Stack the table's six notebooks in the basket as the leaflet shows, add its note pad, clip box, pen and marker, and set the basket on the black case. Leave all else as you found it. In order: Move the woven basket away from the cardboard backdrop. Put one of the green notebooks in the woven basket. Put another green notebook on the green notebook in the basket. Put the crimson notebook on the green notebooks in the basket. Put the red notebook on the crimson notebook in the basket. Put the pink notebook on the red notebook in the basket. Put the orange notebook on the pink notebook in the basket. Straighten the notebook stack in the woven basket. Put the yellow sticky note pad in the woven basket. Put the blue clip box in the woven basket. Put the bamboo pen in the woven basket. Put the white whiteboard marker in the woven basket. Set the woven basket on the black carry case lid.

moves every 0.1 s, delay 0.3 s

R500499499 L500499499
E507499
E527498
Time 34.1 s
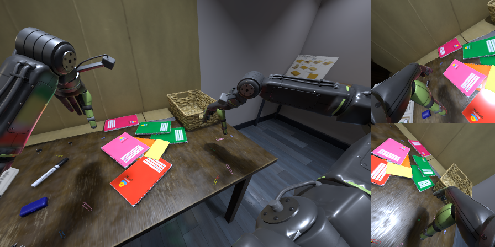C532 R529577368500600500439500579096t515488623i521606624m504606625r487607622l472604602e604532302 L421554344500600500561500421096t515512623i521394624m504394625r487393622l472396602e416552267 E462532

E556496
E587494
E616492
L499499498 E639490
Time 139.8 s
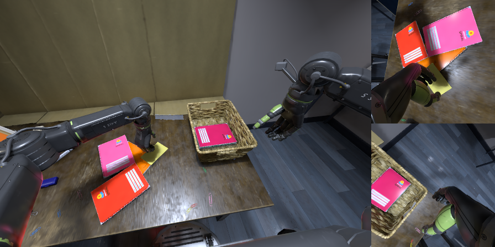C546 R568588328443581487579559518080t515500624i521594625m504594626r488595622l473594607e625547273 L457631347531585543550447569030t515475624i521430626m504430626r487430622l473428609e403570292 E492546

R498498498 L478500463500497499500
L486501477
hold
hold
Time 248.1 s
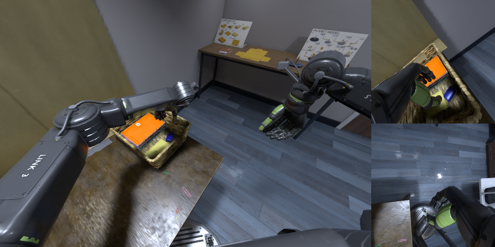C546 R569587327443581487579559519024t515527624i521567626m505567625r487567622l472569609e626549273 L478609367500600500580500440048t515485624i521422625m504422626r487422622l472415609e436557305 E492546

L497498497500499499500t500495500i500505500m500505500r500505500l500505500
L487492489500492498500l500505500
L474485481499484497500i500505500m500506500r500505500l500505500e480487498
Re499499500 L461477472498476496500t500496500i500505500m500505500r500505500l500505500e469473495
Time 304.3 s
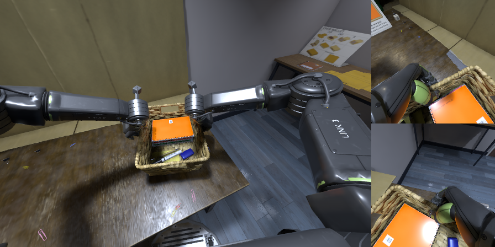C546 R512615363464586535592528527007t516541624i522563625m504562625r487560622l472558609e575545317 L447616353524587544596473502007t516470623i522448626m503449625r488450622l472412610e405536293 E492546

B497488468
B495485461
Rt502527486i498482493m501492496 B494482454
Lm502509495r501504498 B494479447
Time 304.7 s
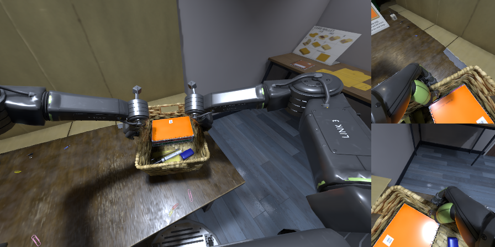C546 R513615363464586535592528527007t516541624i522563625m504562625r487560622l472558609e577545316 L448616353524587544596473502007t516470623i522448626m503449625r487450622l472412610e408536294 E492546

B493477440
B492474435
B491473430
B491471426
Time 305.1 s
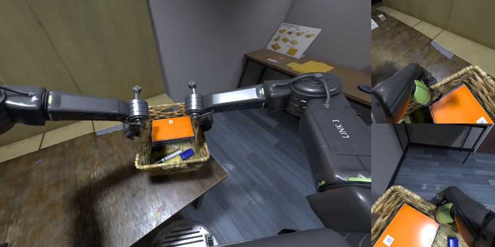C546 R513615363464586535592528527007t515541624i520563625m504562625r487560622l472558609e579545315 L448616353524587544596473502007t516470623i522448626m503449625r488450622l472412610e409536295 E492546

B490470422
B490469420
B489468417
B489468416
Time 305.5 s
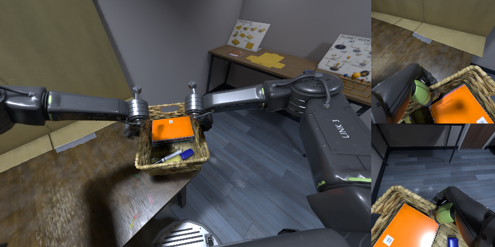C546 R512615363464586535592528527007t515541624i520563625m504562625r487560622l472558609e575545317 L448616353524587544596473502007t516470623i522448626m504449625r488450622l472412610e405536292 E492546

B489468416
Li497520490r500503499 B489468417
B490468418
B490469420
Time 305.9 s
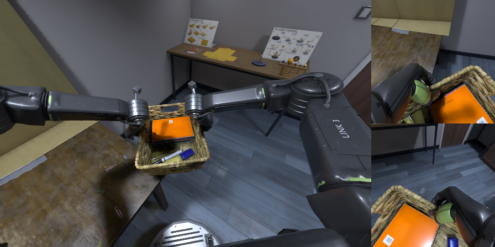C546 R512615362464586535592528527007t515541624i520563625m504562625r487560622l472558609e575545317 L447616353524587544596473502007t516470623i522448626m504449625r488450622l472412610e405536292 E492546

B490471423
B491472427
B492473431
B492475435
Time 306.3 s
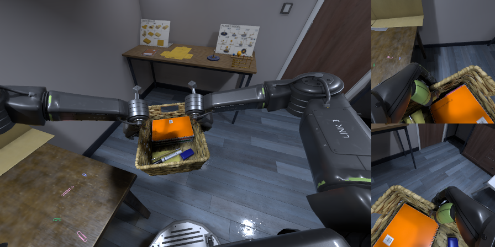C546 R512615363464586535592528527007t515541624i520563625m504562625r487560622l472558609e579545315 L447616353524587544596473502007t516470623i522448626m504449625r487450622l472412610e409536295 E492546

B492478441
B494480448
B495482455
Rt503526487m500492497r501494498 B496485462
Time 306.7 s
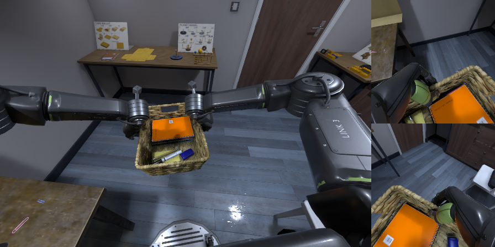C546 R512615363463586535592528527007t515541624i520563625m504562625r487560622l472558609e574545317 L447616353524587544596473502007t516470623i522448626m504449625r487450622l472412610e405536292 E492546

B497488470
B498491478
B498495486
hold
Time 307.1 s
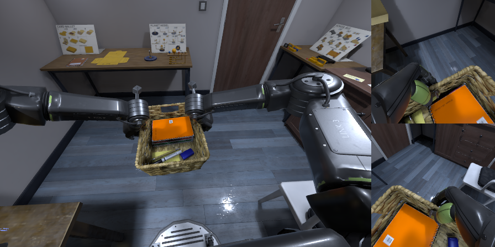C546 R512615363463586535592528527007t515541624i520563625m504562625r487560622l472558609e574545317 L447616353524587544596473502007t516470623i522448626m504449625r487450622l472412610e405536293 E492546

B501499496
B504498492
B507497484
B509497477
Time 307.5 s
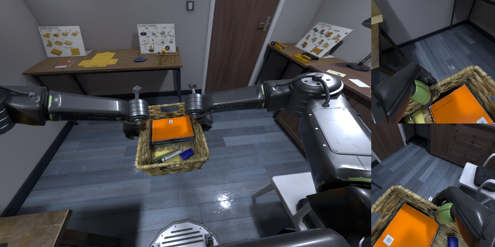C546 R512615363464586535592528527007t515541624i520563625m504562625r487560622l472558609e575545318 L447616353524587544596473502007t516470623i522448626m504449625r487450622l472412610e405536293 E492546

B512495470
B514494463
B517493457
B519492452
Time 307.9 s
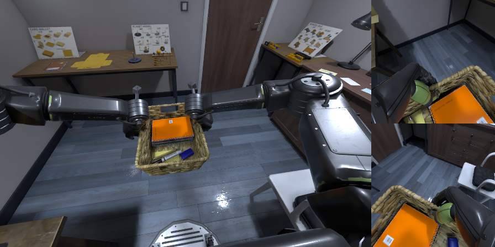C546 R512615363464586535592528527007t515541624i520563625m504562625r487560622l472558609e576546317 L447616353524587544596473502007t516470623i522448626m504449625r487450622l472412610e406537295 E492546

B521490446
B523489440
B525488435
B527488431
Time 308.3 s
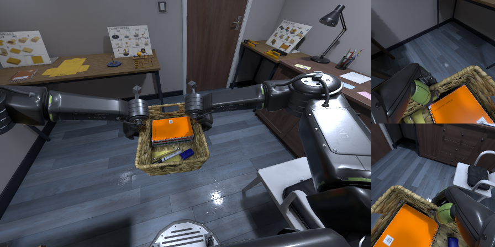C546 R512615363464586535592528527007t515541624i520563625m504562625r487560622l472558609e578546317 L448616353524587544596473502007t516470623i522448626m504449625r487450622l472412610e408537296 E492546

B528487427
B529486424
B531485421
B532485418
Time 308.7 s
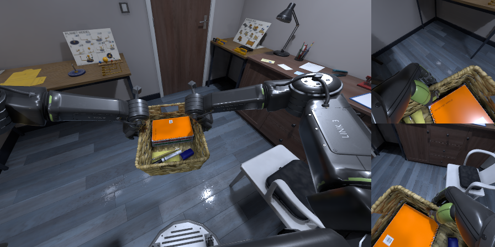C546 R512615363464586535592528527007t515541624i520563625m504562625r487560622l472558609e578546317 L447616353524587544596473502007t516470623i522448626m504449625r487450622l472412610e408536297 E492546

B532485416
B532485415
B533484415
B533484415
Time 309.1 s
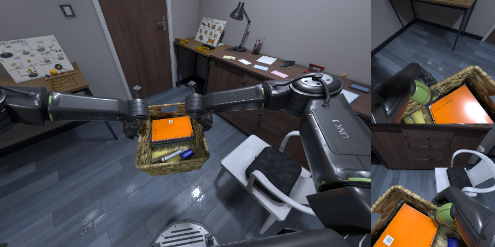C546 R512615363464586535592528527007t515541624i520563625m504562625r487560622l472558609e579545317 L448616353524587544596473502007t516470623i522448626m504449625r487450622l472412610e408536297 E492546

B533484415
B532485416
B532485417
B531485420
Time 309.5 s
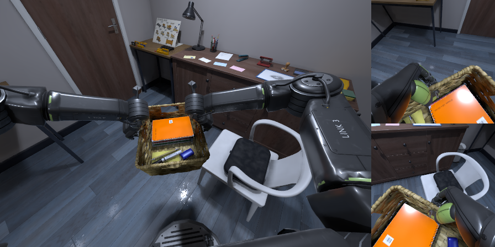C546 R512615363464586535592528527007t515541624i520563625m504562625r487560622l472558609e579545317 L448616353524587544596473502007t516470623i522448626m504449625r487450622l472412610e408536297 E492546

Rt502526488r501493497 Lt503474490i498521489 B530486423
B529486426
B527487430
Li499520490 B525488434
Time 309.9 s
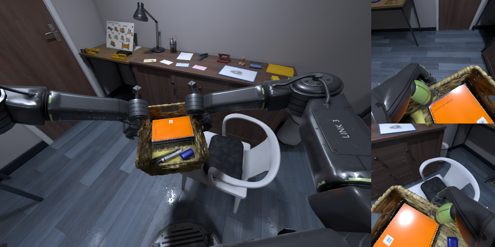C546 R513615363464586535592528527007t515541624i520563625m504562625r487560622l472558609e578545317 L448616353524587544596473502007t516470623i521448626m504449625r487450622l472412610e408536297 E492546

B524489439
B522490444
B520492449
B517493455
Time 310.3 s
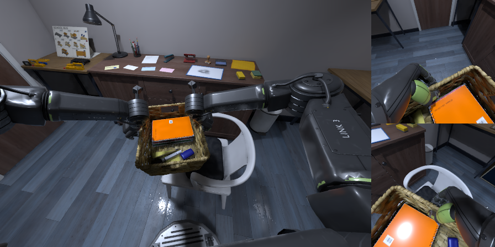C546 R512615362464586535592528527007t515540624i520563625m504562625r488560621l472558609e577545317 L447616353524587544596473502007t516470623i520449625m504449625r487450622l472412610e407536296 E492546

B515493461
B512494468
B510496475
B507498482
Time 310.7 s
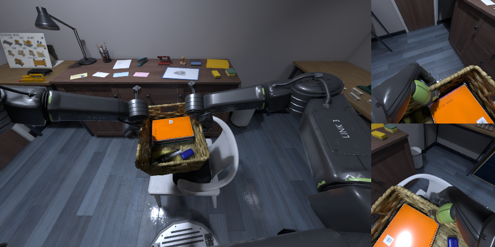C546 R513615362464586535592528527007t515540624i520563625m504562625r488560621l472558609e575545317 L447616353524587544596473502007t516470623i521449625m504449625r487450622l472412610e405536292 E492546

B505498489
hold
hold
hold
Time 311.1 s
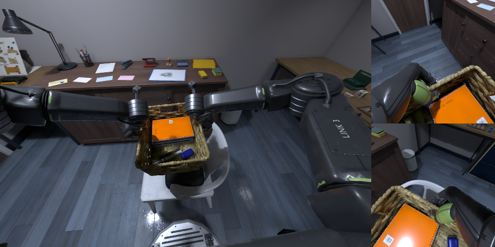C546 R512615362463586535592528527007t515540624i520563625m504562625r488560621l472558609e575545317 L447616353524587544596473502007t516470623i521449625m504449625r487450622l472412610e405536293 E492546

hold
hold
hold
R504496504 L503497505
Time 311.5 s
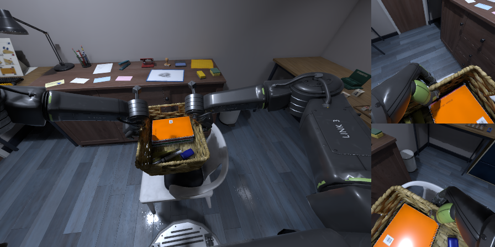C546 R512615363464586535592528527007t515540624i520563625m504562625r488560621l472558609e575545318 L447616353524587544596473502007t516470623i521449625m504449625r487450622l472412610e405536293 E492546

R508496510500501500500 L506497512500501500500
R512496518 L510497520
R514497523500502500500r500495498 L513497527500502500500
R516497526500503500500 L515496531
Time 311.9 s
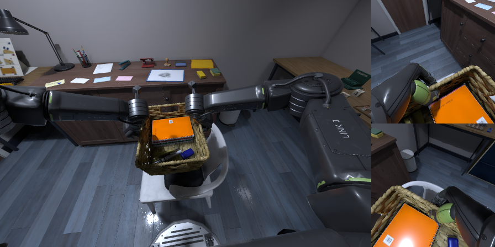C546 R514615365464586535592528527007t515540624i520562625m504562625r488559621l472558609e576545317 L449616356524587544596473501007t516471623i521449625m504449625r487451622l472412610e407537294 E492546

R516497526 L515497531501502500500
R514496522501502501500 L513496527
R510496517 L510496520501501499500
R505496508 L505496510501501499500
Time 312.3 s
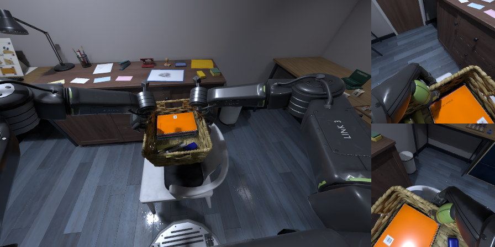C546 R519615375465587536593528524007t515540624i520562625m504561625r487559621l472558609e576546317 L454616367525587543596473499007t516471623i521449625m504449625r487451622l472412610e416540299 E492546

hold
L499497498
R499496498
hold
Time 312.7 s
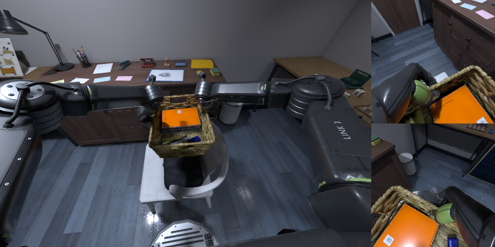C546 R523615381465586537593528523007t515540624i520562625m504562625r487559621l472558609e577547317 L457616375526587543596473497007t516471623i521449625m504449625r487451622l472412610e421542300 E492546

R500499498 L500499499
R500503498e497505501 L500503498500500500500e502506501
R499507498e497510501 L499507498r501502500e501511500
R499511498e497516501 L499511498e501515500
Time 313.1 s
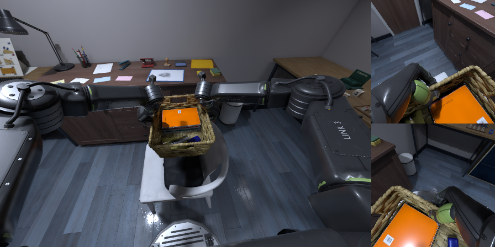C546 R523615382465586537593528523007t515540624i520562625m504562625r487559621l472558609e577547317 L457616375526587543596473497007t516471623i521449625m504449625r487451622l472412610e421542301 E492546

R499515498e498520501 L499515498e501519500
R500518498e498522501 L500519498e501523500
R500522498e498525501 L500522498e501526501
R500523498e498525501 L500524498e501526501
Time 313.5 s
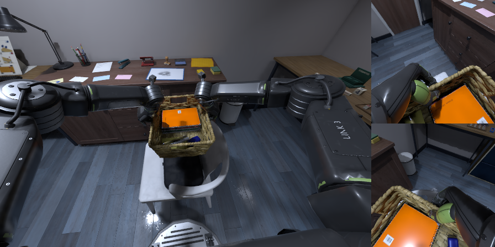C546 R523615381465586537593528523007t515540624i520562625m504562625r487559621l472558609e576548317 L457616375526587543596473497007t516471623i521449625m504449625r488450623l472412610e421543301 E492546

R500521498e498523501 L500521498e501523501
R500516498e498520501 L500516498e501520500
R500516499e498521501 L499516499e500521500
R500516498e498521501 L499517498e500521500
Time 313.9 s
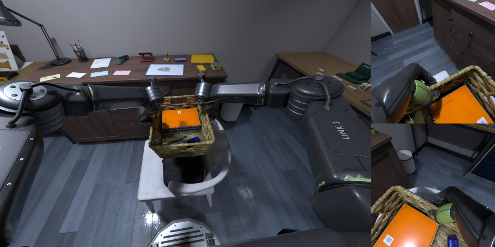C546 R523616381465586537593528523007t515540624i520562625m504562625r487559621l472558609e576548317 L457618375526587543596473497007t516471623i521449625m504449625r488450623l472412610e421544301 E492546

R499516498e498520501 L499516498e500520500
R500515498e498519501 L500514499e500519500
R500513499e498517501 L500513499e501518500
R500515499e498519501 L500516498e501519500
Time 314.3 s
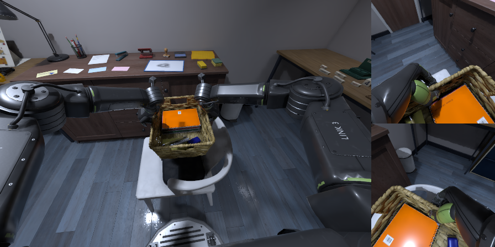C546 R523616382465586537593528523007t515540624i520562625m504562625r487559621l472558609e576549317 L457618375526587543596473497007t516471623i521449625m504449625r488450623l472412610e421544301 E492546

R499518498e498522501 L499519498e500522500
R500519498e498522501 L500518498e500522500
R500518498e498522501 L500518499e500522500
R500515498e499520500 L500515499e500520500
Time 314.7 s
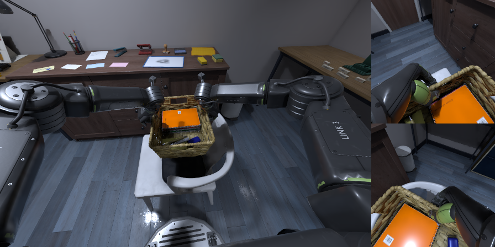C546 R523616382465586537593528523007t515540624i520562625m504562625r487559621l472558609e576549317 L457618375526587543596473497007t516471623i521449625m504449625r488450623l472412610e421544301 E492546

R500516498e498521500 L500516498e500520500
R500517499e498522501 L500518498e500521500
R500518498e498521501 L499518498e500521500
R499517499e498520501 L499517499e500521500
